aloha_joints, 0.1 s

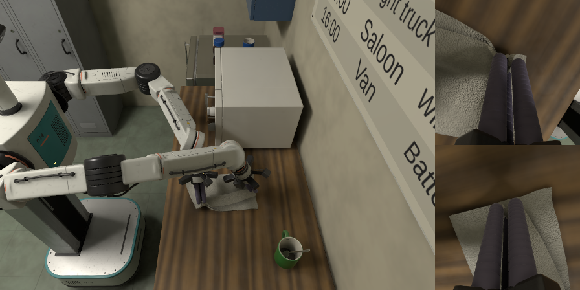R joints 108 6 42 50 107 57 167, 876 -96 914, 41 2 -91, 50 -84 20, 10. L joints 90 14 85 78 -63 -68 34, 670 -144 910, 11 -46 -88, -74 -63 24, 9. Torso joints 699. Camera 725 -676 1842, 1 66 -75, 100 -1 0
[1.576, 0.253, 1.491, 1.366, -1.101, -1.192, 0.589, 0.08, 1.886, 0.104, 0.727, 0.880, 1.873, 0.997, 2.911, 0.08, 0.699]

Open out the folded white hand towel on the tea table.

[1.574, 0.251, 1.498, 1.362, -1.098, -1.200, 0.588, 0.04, 1.881, 0.104, 0.728, 0.877, 1.873, 0.996, 2.910, 0.04, 0.702]
